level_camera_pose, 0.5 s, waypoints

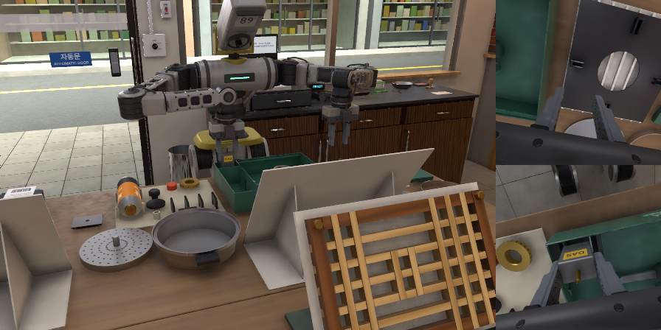R -74 468 1292, 0 100 0, 95 0 31, 43. L 300 419 1295, 0 100 0, 95 0 30, 40. Base. Camera 564, 0 36 93, 100 1 0
R481617573500600500595500531043 L575605574500600500595500530040 B500500500

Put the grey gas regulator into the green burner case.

R481620573500600500595500531035
